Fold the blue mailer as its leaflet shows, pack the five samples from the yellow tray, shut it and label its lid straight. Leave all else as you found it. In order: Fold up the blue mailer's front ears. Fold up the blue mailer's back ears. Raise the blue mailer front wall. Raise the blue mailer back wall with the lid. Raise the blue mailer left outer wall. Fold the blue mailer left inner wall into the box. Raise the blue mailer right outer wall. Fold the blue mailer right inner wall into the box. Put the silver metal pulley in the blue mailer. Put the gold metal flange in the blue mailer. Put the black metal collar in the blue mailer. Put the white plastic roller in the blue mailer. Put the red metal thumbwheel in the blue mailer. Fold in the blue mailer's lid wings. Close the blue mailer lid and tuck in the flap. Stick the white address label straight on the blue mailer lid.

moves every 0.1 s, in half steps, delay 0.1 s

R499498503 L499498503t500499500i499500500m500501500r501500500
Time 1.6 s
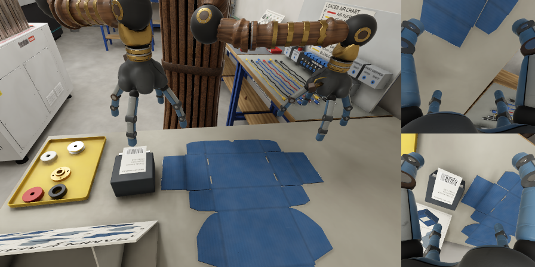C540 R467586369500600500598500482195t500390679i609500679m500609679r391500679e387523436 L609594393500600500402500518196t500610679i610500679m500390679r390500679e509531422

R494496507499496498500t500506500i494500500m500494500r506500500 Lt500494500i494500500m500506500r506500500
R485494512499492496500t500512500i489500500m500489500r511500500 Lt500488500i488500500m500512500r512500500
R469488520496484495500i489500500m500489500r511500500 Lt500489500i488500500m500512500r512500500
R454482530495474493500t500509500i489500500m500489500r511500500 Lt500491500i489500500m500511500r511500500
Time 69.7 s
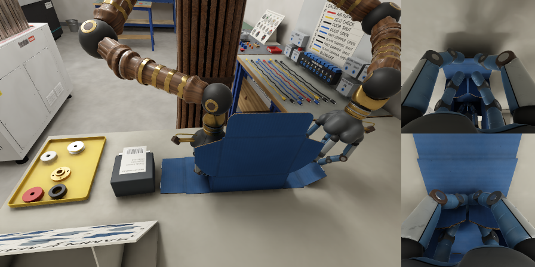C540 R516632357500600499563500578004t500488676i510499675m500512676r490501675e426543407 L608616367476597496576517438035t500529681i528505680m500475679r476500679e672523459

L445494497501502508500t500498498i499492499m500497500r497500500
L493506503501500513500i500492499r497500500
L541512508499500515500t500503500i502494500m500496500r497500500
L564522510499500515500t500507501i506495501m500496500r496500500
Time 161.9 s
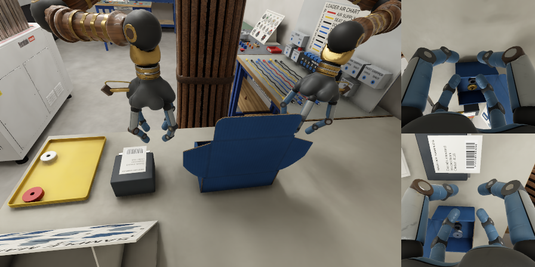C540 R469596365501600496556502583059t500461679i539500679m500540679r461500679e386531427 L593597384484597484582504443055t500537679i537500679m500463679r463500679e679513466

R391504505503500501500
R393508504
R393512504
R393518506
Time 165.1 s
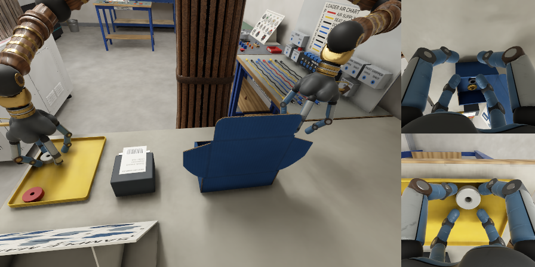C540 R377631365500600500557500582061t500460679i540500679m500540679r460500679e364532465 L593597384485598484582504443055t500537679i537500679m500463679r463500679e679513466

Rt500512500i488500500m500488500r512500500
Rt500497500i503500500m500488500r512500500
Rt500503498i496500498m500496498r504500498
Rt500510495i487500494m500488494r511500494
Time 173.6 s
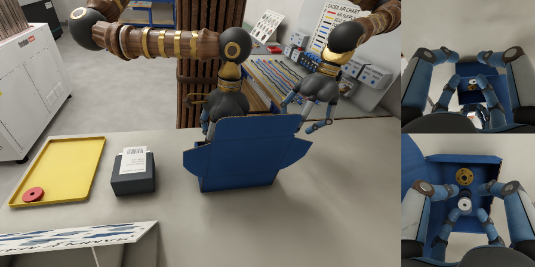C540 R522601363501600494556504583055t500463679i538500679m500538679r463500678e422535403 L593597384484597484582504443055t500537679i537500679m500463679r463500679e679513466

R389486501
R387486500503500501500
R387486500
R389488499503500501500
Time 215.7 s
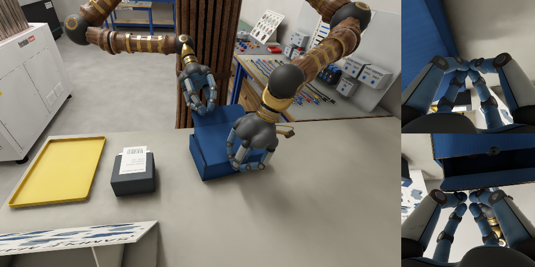C540 R512591393533550420572432486013t500484679i516500679m500517679r484500679e385550460 L538615351474596489579514440010t500518676i513503675m503488677r491502677e627523433

Lt500488494i486499491m500517489r517499489
Lt500480488i475499482m500528480r527499479
hold
Lt500490494i485499490m499518488r517499488
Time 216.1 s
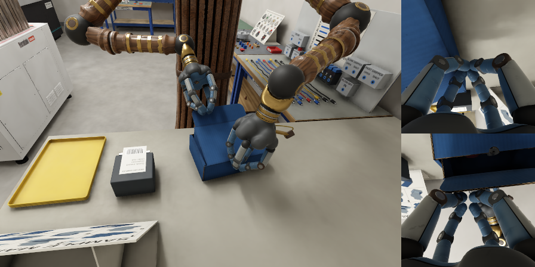C540 R512591393533550420572432486013t500484679i516500679m500517679r484500679e386550460 L538615351474596489579514440004t500515674i510504673m504491675r495501675e627523433

R504500500 L503500501t500496498i493499496m499509494r508500494
Lt500502501i502499501m499500500r499500500
Lt500505502i506500503m500496502r495500502
hold
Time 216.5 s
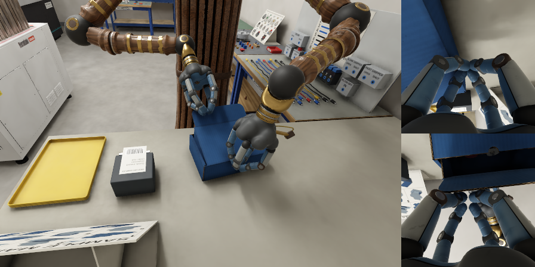C540 R512591393533550420572432486013t500484679i516500679m500517679r484500679e386550460 L538615351474596489578514440009t500518676i512504674m504489676r492501676e627524433

L501498502
Lt500493496i491499495m499511493r511500493
Lt500484491i479498486m498524484r523500484
Lt500480489i474498482m499528480r528499480
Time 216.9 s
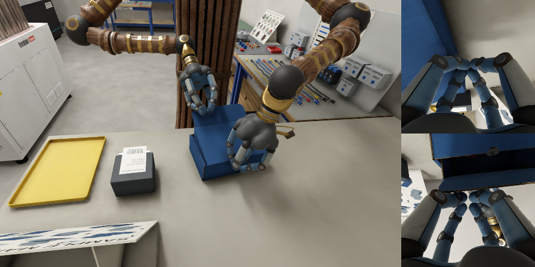C540 R512591393533550420572432486013t500484679i516500679m500517679r484500679e386550460 L538615350474596489578514440007t500517675i512505674m504490675r493502675e627524433

Lt500488494i483498489m499519488r518499488
Lt500495497i492498495m499510494r510500494
Lt500502501i500499501m499502500r501501500
Lt500505502i505499503m499497502r496501502
hold
Lm500498500
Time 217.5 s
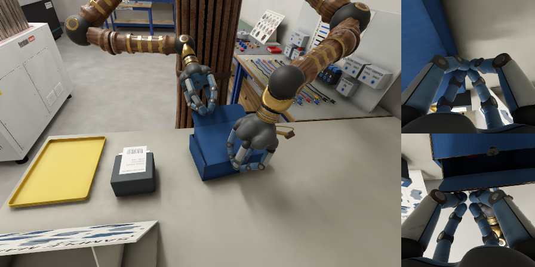C540 R512591393533550420572432486013t500484679i516500679m500517679r484500679e386550460 L538615350474596489579514440009t500518676i512505675m505490676r493502676e627524433

Lt500495498i495499497m500507496r507500496
Lt500486493i482499489m499520487r520499487
Lt500480489i474498482m499528480r528499480
Lt500486492i481498487m500521485r521499485
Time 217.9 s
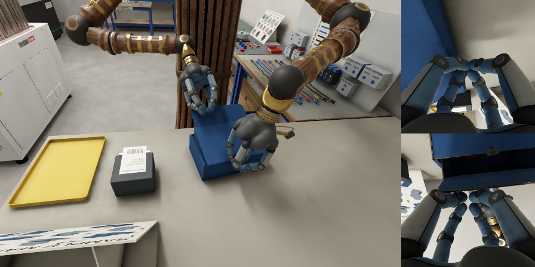C540 R512591393533550420572432486013t500484679i516500679m500517679r484500679e386550460 L538615350474596489578514440005t500516675i511505674m504491675r494502675e627524433

Lt500493496i490499493m500512492r512500492
Lt500500499i499499499m500503498r503500498
Lt500504502i505499503m500497502r496501502
hold
Lt500502501m500498501
Lt500496497i495499496m500507495r507501496
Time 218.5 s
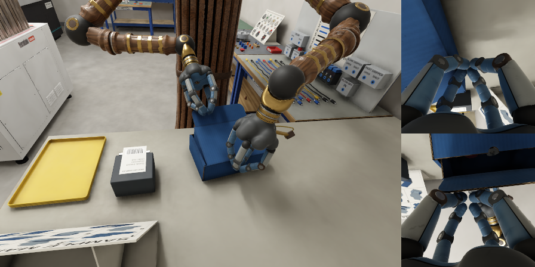C540 R512591393533550420572432486013t500484679i516500679m500517679r484500679e386550460 L538615350474596489579514440011t500519677i514505676m505488677r491502676e627524433

Lt500487492i482499488m499520487r519500487
Lt500481488i474498481m499528480r527500480
Lt500486492i481498488m499521486r520500486
Lt500493496i490498494m499511493r511500493
Lt500499500i499499500m500503499r502500499
Lt500504502i505499503m500496502r496501502
hold
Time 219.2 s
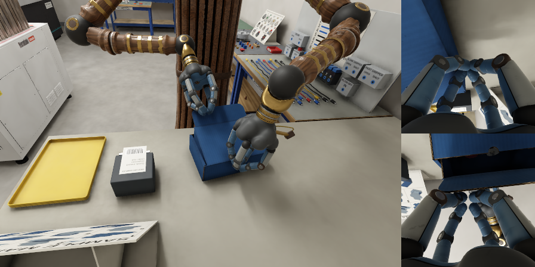C540 R512591393533550420572432486013t500484679i516500679m500517679r484500679e386550460 L538615350474596489579514440006t500516675i511505674m505491675r494502675e627524433

hold
Lt500498499i498498499m499504498r503500498
Lt500489494i485498491m498517490r516499490
L501498502501498502500t500481489i474497483m498528481r527499481
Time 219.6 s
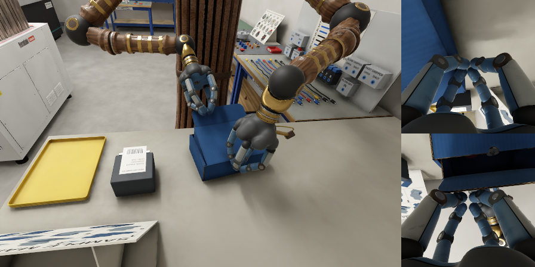C540 R512591393533550420572432486013t500484679i516500679m500517679r484500679e386550460 L538615350474596489578514440010t500519677i513505676m505489676r492502675e627524433

L506488498508494503500t500484491i478498485m498524484r523499484
L513478495516488503500t500491495i487498492m498515491r514500491
L520466501521482505500t500498499i496498498m499506497r505500497
L523458515521478505500t500504502i504498503m499497502r497501502
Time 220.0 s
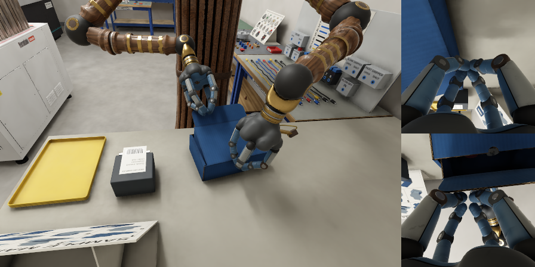C540 R512591393533550420572432486013t500484679i516500679m500517679r484500679e386550460 L540612350473596495582520447005t500516676i511505674m505491675r495502675e626523432

L517456545509484501500t500504501i504499502r497501502e539482513
L511462575495492498500e562484528
L506472590490498495500t500498498i498499498m500504497r503500498e563492536
L501480592492500497500t500488494i485498490m499517489r516499489e551498534
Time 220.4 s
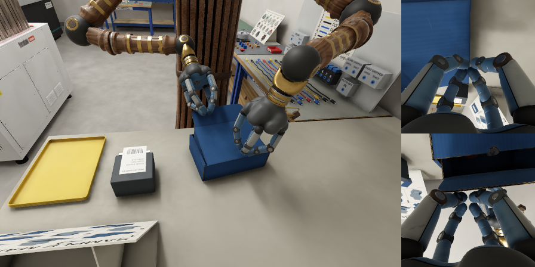C540 R512591393533550420572432487013t500484679i516500679m500517679r484500679e386550460 L543604361473596495587522456012t500520677i514504676m504488677r492503677e635520436

L496492585496500500500t500480489i474498482m499527480r526499480e538502528
L495502572t500483491i477498485m499524483r523499483e526510524
L496518551t500491495i487499492m499515490r514500490
L494530530t500498499i496499498m500507496r506501497
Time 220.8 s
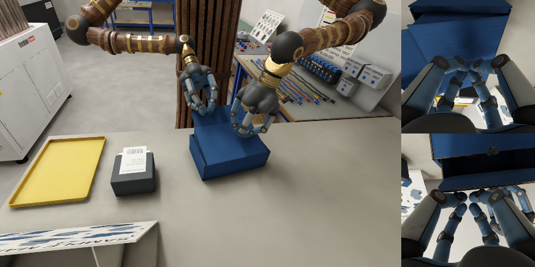C540 R512591393533550420572432487013t500484679i516500679m500517679r484500679e386550460 L542603378474596491587520456004t500515675i510504674m504491675r495502674e645520444

L497524516500502500500t500505502i504499503m500498502r497501502
L500508506i505499502m500497501r496501501
Lt500501500i500499500m499502499r501501499
Lt500491495i487498492m499515491r514500491
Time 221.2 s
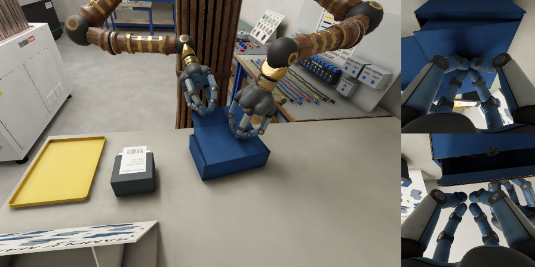C540 R512591393533550420572432487013t500484679i516500679m500517679r484500679e386550460 L542607380473596491587520455011t500519677i513504676m504489677r492503676e646523446

Lt500486493i482498489m498521487r520499488
L502500499t500489495i486497492m498516490r515499491
L506498498t500489494i484497491m498518489r517499489 B498498500
L500498504t500488493i483497489m497520487r519499487 B500500500
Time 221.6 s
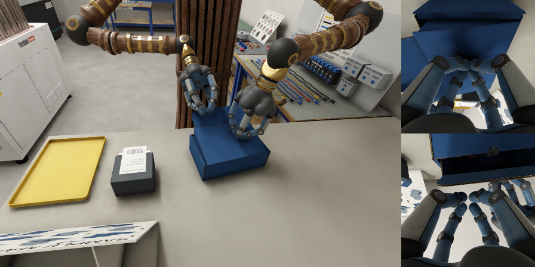C540 R512591393533550420572432486013t500484679i516500679m500517679r484500679e386550460 L542607380474596491587520455005t500516676i511504674m504491676r495502675e646523445

Lm497521487
Li483496489r519498487
Lt500488493
Li483497489r519499487
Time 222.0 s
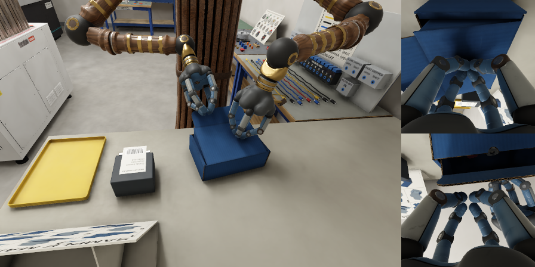C540 R513591393533550420572432486013t500484679i516500679m500517679r484500679e386550460 L542607380473596491587520455005t500515676i510504675m504491676r495502675e646523446

Lm498520486
Lt500489493r518500487
Li484498489m498519486
Lm499519486
Lt500490493m499518487r517500487
Li484498489r517501487
Li485499489m499518487
Lt500490493m500517487r516501488
Lt500491493r516501488
Lm500516488r515502488
Lt500492494i486499491m500515489r514501489
Lt500497498i495499496m501506495r506500495
Lt500503502i504499502m500497501r497500502
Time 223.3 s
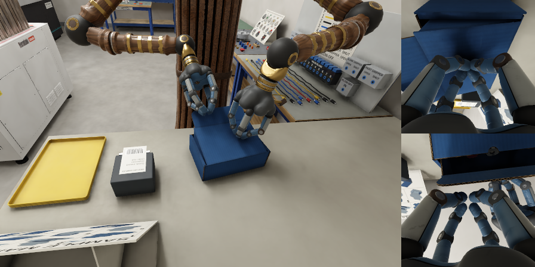C540 R512591393533550420572432486013t500484679i516500679m500517679r484500679e386550460 L542607380474596491587520455005t500517675i510506674m504492674r495503674e646523446

Lt500505502i506499503m500495502r495500503
hold
Lt500501500i501500500m500501500r499500500
L503500501t500491496i489499494m499513493r513499493
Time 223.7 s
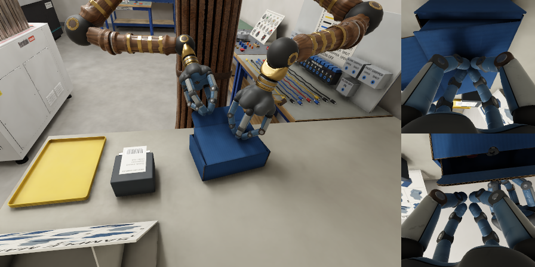C540 R512591393533550420572432486013t500484679i516500679m500517679r484500679e386550460 L542607380474596491587520455014t500521676i514505675m504488676r490503676e646523446

L506500498i489498494 B498498500
L509498495t500492497m498512494 B496496500
L511496494t500491496i488497494m498514492r513499492 B494494500
L514496492t500489494i484497491m497518489r517498489 B493493500
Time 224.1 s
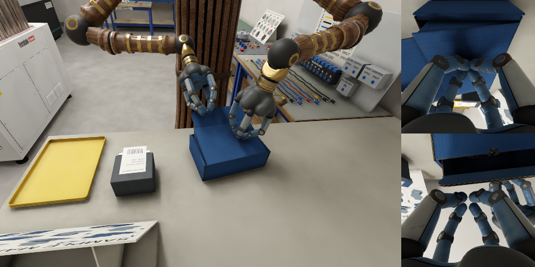C540 R511591394533550420572432486013t500484679i516500679m500517679r484500679e385550461 L542607380473596491587520455006t500517675i511505674m504491675r494503675e645523446

L517498489t500486493i481496488m497521486r520498486 B492492500
L520500484t500485492i479496486m497524484r523498484 B491491500
L521500483t500483490i476496483m497527481r526498481 B490490500
L523498483t500488493i482497488m497522486r521499486 B489490500
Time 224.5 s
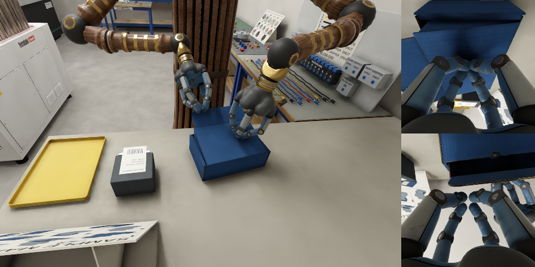C540 R507591397533550420572432486013t500484679i516500679m500517679r484500679e381550464 L542607380473596491587520455004t500515675i510504674m504491675r495502675e642523450

L523498483t500494496i490497494m498513492r512500492 B489489500
L524498484t500500499i498498499m498505498r503500498 B489489500
L524498484t500504501i504498502m498499500r498500501 B490489500
L521500483t500503501r498500501 B490490500
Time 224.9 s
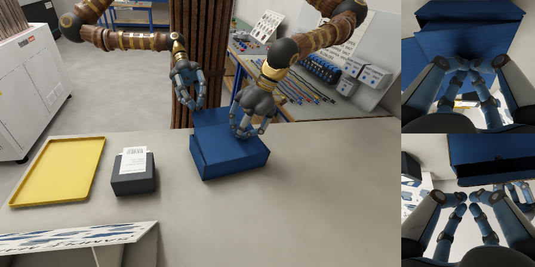C540 R502591402533550420572432487013t500484679i516500679m500517679r484500679e376550468 L542607380473596491587520455007t500517676i511505675m504491676r494502676e638522455

L520500486 B491491500
L517500489t500494498i492498496m499510495r509500495 B492492500
L515500490t500486492i481498488m499522486r521499486 B493493500
L512498491t500488494i484498490m498519488r518499488e498494494 B494495500
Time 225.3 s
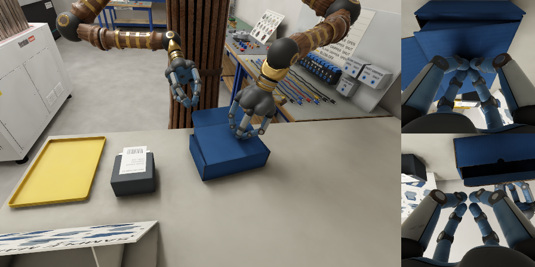C540 R498591405533550420572432487013t500484679i516500679m500517679r484500679e372550472 L542607380473596491587520455008t500517676i512504675m503490676r493503676e634522459

L509498495e498492494 B496496500
Lt500488494i483497489m498521487r520498487
L503500501t500486492i480497487m498524484r523498484
Lt500484490i477497484m498527481r526498481
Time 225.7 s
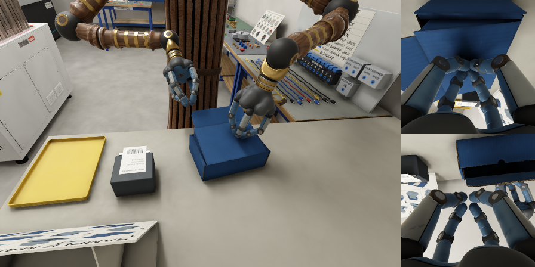C540 R496591406533550420572432487013t500484679i516500679m500517679r484500679e370550473 L542607380474596491587520455005t500515676i510504675m503491676r494502676e633520460

Lt500482489i475496482m497529479r527498479
Lt500484490i478497484m498526481r525499481
Lt500491494i486497491m498518488r517499488
Lt500497498i494498496m499509494r509500494
Lt500503501i503498501m499500499r499500500
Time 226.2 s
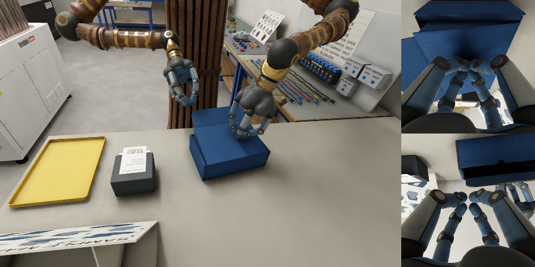C540 R496591406533550420572432487013t500484679i516500679m500517679r484500679e370550473 L542607380474596491587520455005t500516676i510504675m503491676r494502676e633520461

Lt500503501i504498502m499499500r498500501
Lt500497498i496498498m499507496r506500496
Lt500493497i490498495m499513493r512499493
R501494504503498501500t500505500i496500500m500495500r504500500 Lm498513493
R507484508507494502500i495500500r505500500
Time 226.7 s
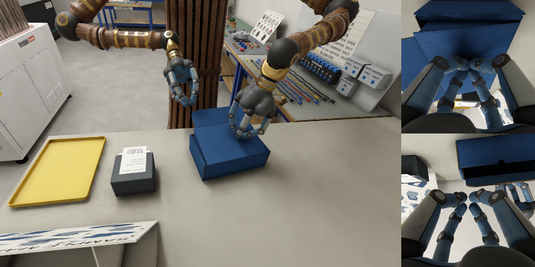C540 R496591406533550420572432487013t500484679i516500679m500517679r484500679e370550473 L542607380474596491587520455007t500517676i511503675m503490677r493502676e633520460

R514472510512490504500t500505500i495500500m500495500 Lt500494497i491497495m498512493
R525454514521482505500t500505500i494500500m500494500r505500500 Lm498513493
R535440514530478506500t500506499i494500499m500494499r506500499 L501496502
R543438505533482509500t500506499i493500499m500493499r506500499 L500494500503500501500t500493497r512498493
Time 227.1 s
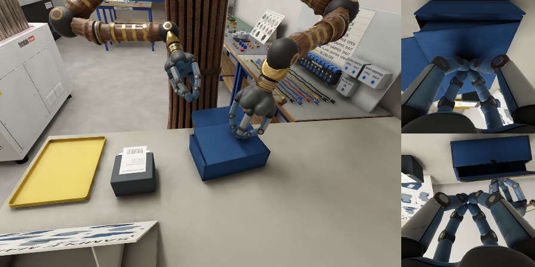C540 R499586408538559428575435486005t500488680i513500680m500512680r487500680e369543466 L542607380474596491587520455006t500516676i511503675m503490677r493502676e633520460

R548444492534488511500t500505498i494500497m500494497r505500498e547420392 L500488496504500500500t500493496i490497494m497514491r513498492
R554450479537492512500t500507496i491500495m500491495r508500495 L502482493507500502500t500490495i486497492m497518489r517498490
R548458473531496509500i490500495m500490495r509500495 L502480493508502503500t500488493i483497489m497521486r520498487
R527476486517500506500 Lt500486492i480497487m498524484r523498484
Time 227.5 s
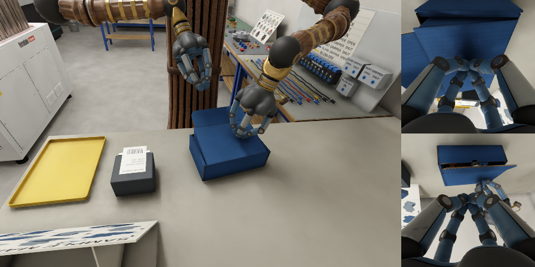C540 R509575407539577450581445478002t500490681i512500681m500511681r488500680e379526444 L542605379473596494587522456005t500515676i510503675m502490677r494502676e632519459

R506492500505500502500t500507497 Lt500484490i478497484m498527481r525498481
Rt500506497i491500495m500491495 Lt500483489i475497482m497530478r528498479
R497498503499500498500r508500496 L497496503t500485491i478497485m498526482r525499482
Lt500492494i487498491m498518488r516499488
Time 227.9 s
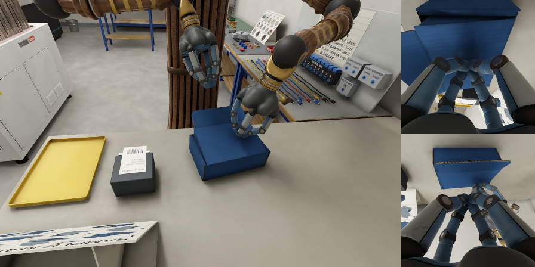C540 R513572406536582456582450474001t500490680i511500681m500511681r488500680e384522438 L542604379472596496586524455004t500514676i510503675m503491677r494501676e631519458

Ri492500495 Lt500498498i495498497m499509495r508500495
Ri492501496 Lt500504501i504498501m499500499r499500500
Rm500492496r508501496 Li503498501r499500500
R512488493510500503500t500505497i492501496 L502492499503500501500m499501499
